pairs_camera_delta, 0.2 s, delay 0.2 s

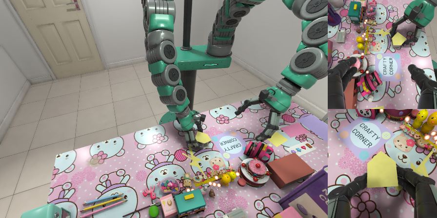R 155 131 687, 50 76 41, -42 63 -65, 48, tips 0 -33 146, 12 32 147, -12 32 146. L 306 53 559, -44 74 52, -25 -65 72, 109, tips 0 64 146, 12 -62 147, -12 -62 147. Camera 604, -5 -73 -68

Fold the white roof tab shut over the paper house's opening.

R: position x=+0 y=+0 z=+0 grip=+1 thumb thumb_x=+0 thumb_y=-1 thumb_z=+0 index index_x=+0 index_y=+1 index_z=+0 middle middle_x=+0 middle_y=+1 middle_z=+0 | L: position x=+0 y=+0 z=+0 grip=+1 thumb thumb_x=+0 thumb_y=+1 thumb_z=+0 index index_x=+0 index_y=-1 index_z=+0 middle middle_x=+0 middle_y=-1 middle_z=+0
